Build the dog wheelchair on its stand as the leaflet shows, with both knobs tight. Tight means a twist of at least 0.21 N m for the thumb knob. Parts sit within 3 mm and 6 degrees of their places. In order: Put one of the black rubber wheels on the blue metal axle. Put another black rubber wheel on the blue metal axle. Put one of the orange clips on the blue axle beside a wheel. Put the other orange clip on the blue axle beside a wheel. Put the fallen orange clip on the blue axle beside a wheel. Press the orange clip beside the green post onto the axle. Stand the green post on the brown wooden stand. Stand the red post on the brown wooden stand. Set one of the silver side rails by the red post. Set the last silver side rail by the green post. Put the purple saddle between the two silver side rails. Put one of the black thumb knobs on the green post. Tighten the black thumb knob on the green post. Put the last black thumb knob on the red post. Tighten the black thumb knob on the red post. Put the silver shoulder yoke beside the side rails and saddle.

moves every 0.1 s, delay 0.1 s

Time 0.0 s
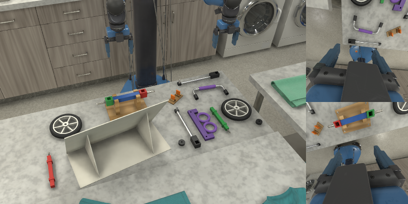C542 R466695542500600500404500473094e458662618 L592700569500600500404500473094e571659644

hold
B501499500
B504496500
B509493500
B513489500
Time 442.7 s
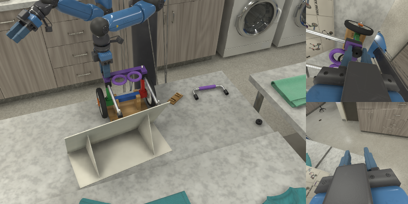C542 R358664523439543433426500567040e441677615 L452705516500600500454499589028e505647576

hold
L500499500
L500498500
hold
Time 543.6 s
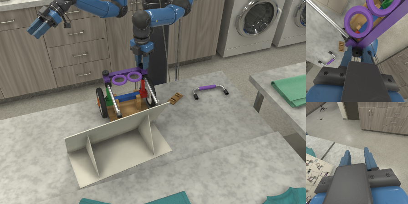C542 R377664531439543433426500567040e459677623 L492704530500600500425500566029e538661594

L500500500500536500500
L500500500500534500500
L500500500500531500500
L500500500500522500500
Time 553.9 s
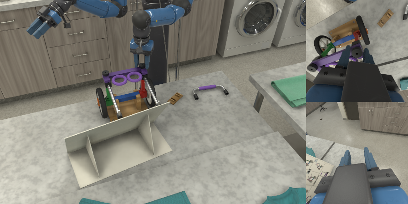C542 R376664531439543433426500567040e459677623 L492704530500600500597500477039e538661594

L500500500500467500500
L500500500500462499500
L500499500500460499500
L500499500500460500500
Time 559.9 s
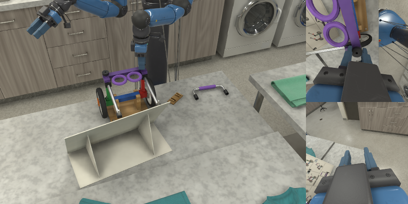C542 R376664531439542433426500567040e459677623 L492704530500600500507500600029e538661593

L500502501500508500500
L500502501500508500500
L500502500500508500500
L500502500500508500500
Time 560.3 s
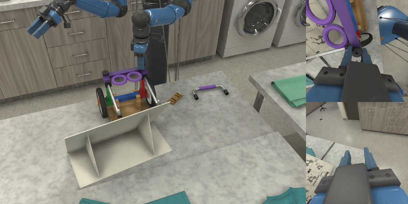C542 R376664531439542433426500567040e459677623 L492704530500600500518500598029e538661594

L500502500500509500500
L500502500500509500500
L500501500500508500500
L500501500500508500500
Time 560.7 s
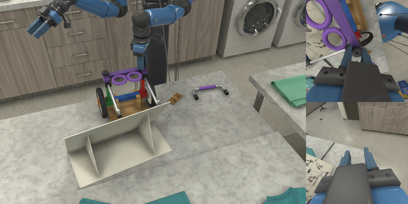C542 R377664531439542433426500567040e459677623 L492704530500600500528500596029e538661594

L500501500500508500500
hold
hold
L500500500500500500500
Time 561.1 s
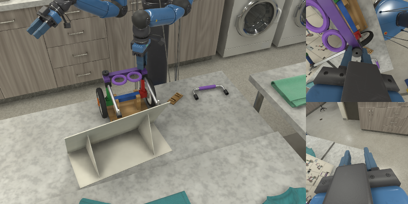C542 R376664531439542433426500567040e459677623 L492704530500600500536500593029e538661594

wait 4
L500500500500501500500
L500500500500502500500
L500500500500504500500
L500500500500505500500
hold
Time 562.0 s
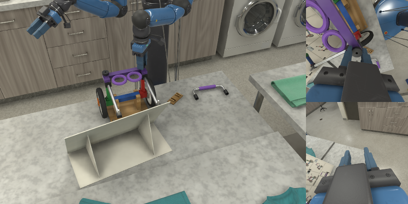C542 R376664531439543433426500567040e459677623 L492704530500600500538500592029e538661594

L500500500500503500500
hold
L500500500500502500500
L500500500500502500500
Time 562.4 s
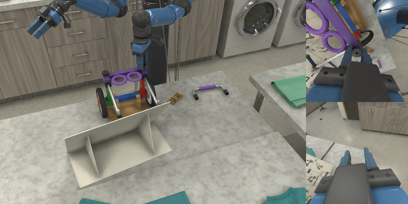C542 R376664531439543433426500567040e459677623 L492704530500600500541500591029e538661594

L500500500500502500500
L500500500500503500500
hold
L500500500500502500500
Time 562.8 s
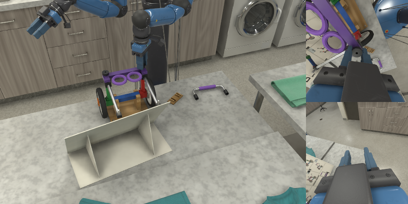C542 R376664531439543433426500567040e459677623 L492704530500600500543500590029e538661594

L500500500500502500500
L500500500500502500500
L500500500500502500500
hold
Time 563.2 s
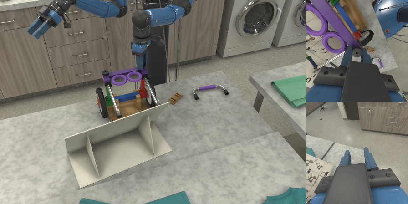C542 R376664531439543433426500567040e459677623 L492704530500600500544500590029e538661594

hold
L500500500500500500500
L500500500500499500515
L500500500500498500500
hold
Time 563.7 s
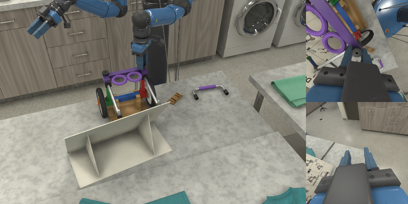C542 R376664531439543433426500567040e459677623 L492704530500600500544500590031e538661594

hold
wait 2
L500498500
L500496500
L500493500
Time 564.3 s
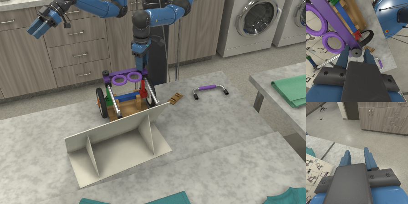C542 R376664531439543433426500567040e459677623 L492704530500600500543500590044e538661593

L501491500
L504492500500499499500
L509493501500498498500
L515497501500496497500
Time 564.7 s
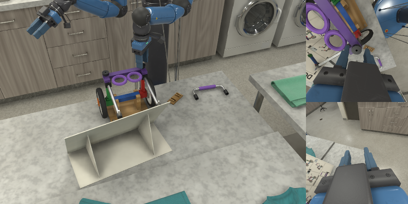C542 R376664531439543433426500567040e459677623 L493701530500600500542500591044e538661593

L521502501499494495503
L528507501499492494500
L533511502499490493500
L536514505499490492500
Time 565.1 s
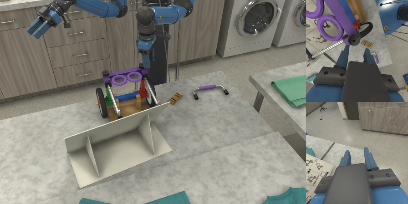C542 R376664531439543433426500567040e459677623 L502701530507600499534499594044e541663595

L538514507499490492495
L538515508499490492500
L538517509500491492493
L537517510499491491500
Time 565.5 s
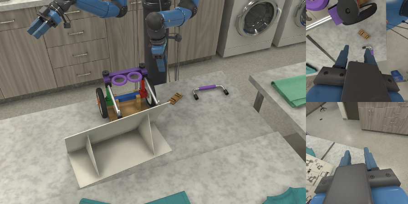C542 R376664531439543433426500567040e459677623 L519708533519598499518497598047e547668600

L535517510499492491500
L534517510499492492500
L534518511499493492500
L533519513499493492500
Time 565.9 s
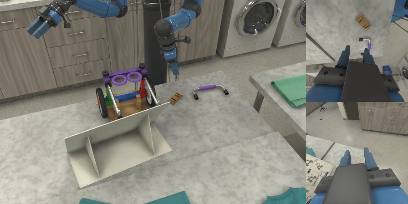C542 R376664531439543433426500567040e459677623 L535715537531595502505497600040e553671606

L533520515499493493500
L532521516499494493503
L531521516499495492497
L530522516499495492500
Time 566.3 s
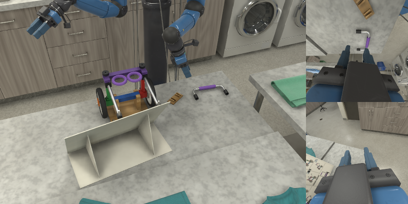C542 R376664531439543433426500567040e459677623 L549725543541591504494498600040e558674614

L529522516499495493496
L528522517499495493505
L527522519499496493500
L527522520499496494500
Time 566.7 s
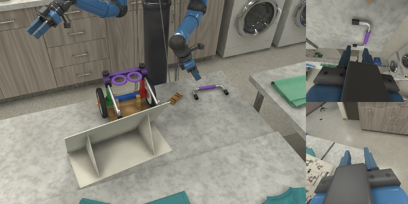C542 R376664531439543433426500567040e459677623 L563735551551586506486501599036e562676621

L527522520499496494500
L526522519499496493500
L523521519499497494503
L519518517499498495500
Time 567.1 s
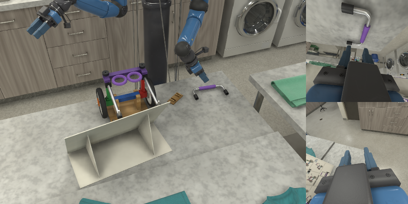C542 R377664531439542433426500567040e459677623 L575745559559581509480504598036e565677627

L515514513500498496500
L510510509500499497500
L506506505500499498496
L503502503
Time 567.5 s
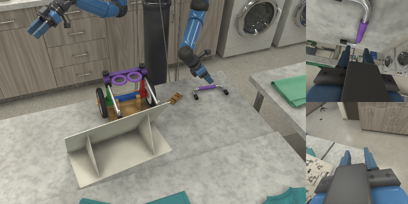C542 R376664531439543433426500567040e459677623 L582751565563577510478506597039e567677630

hold
L500500500
hold
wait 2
L499501500
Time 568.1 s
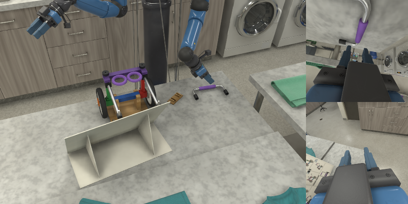C542 R376664531439543433426500567040e459677623 L582752566564576511477506597035e567677630

L499503500499500500503
L500505500
L500508500
L500510499
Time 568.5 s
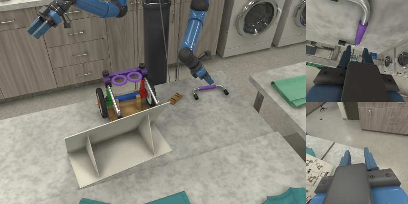C542 R376664531439543433426500567040e459677623 L582754566564576510477506597038e567677630

L500512500500500500493
L500512500
L499512500
L499510500
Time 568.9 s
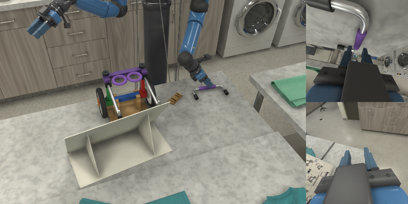C542 R376664531439543433426500567040e459677623 L582759566564576510477506597031e566677628

L500508500
L500506500
L500504500
hold
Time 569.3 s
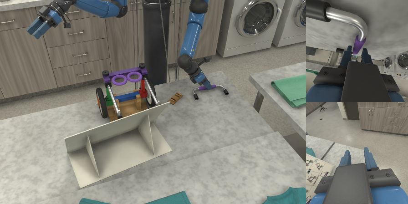C542 R376664531439543433426500567040e459677623 L582763566564576510477506597031e565677625

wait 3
L500500500
L500501500
hold
hold
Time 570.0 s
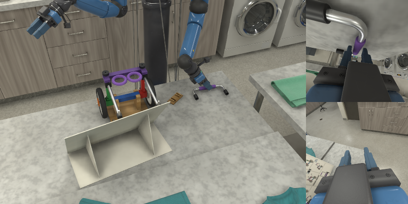C542 R376664531439543433426500567040e459677623 L582763566564576510477506597031e565677625

L500501500
hold
L500501500
L500501500
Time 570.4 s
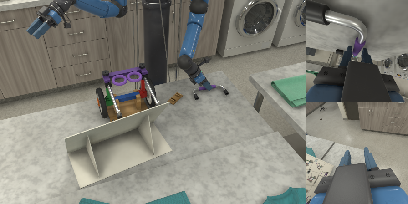C542 R376664531439543433426500567040e459677623 L582764566564576510477506597031e565677625

L500501500
L500501500
hold
L500500500
hold
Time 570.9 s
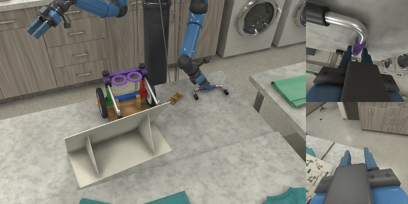C542 R376664531439542433426500567040e459677623 L582764565564576510477506597031e565677624

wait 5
L500499500
hold
hold
hold
L500500500500500500494
hold
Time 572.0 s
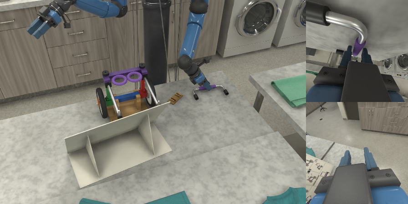C542 R376664531439543433426500567040e459677623 L582764565564576510477506597031e565677624

L500499500500500500494
L500499500500500500494
L500500501
hold
